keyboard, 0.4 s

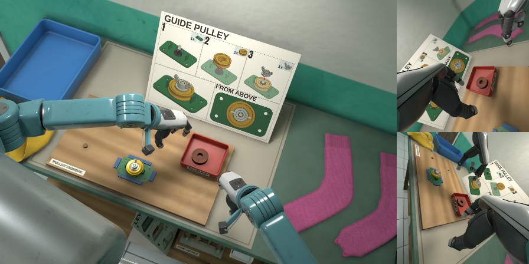R 139 1027 403, 0 100 0, -33 0 94, 40, tips 15 9 125, 15 84 125, 7 44 74. L -5 1002 563, 0 100 0, -85 0 -52, 39, tips 15 -10 124, 16 -84 126, 6 -43 74. Base. Camera 1155, 5 86 50, 100 -6 0

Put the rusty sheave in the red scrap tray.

esc
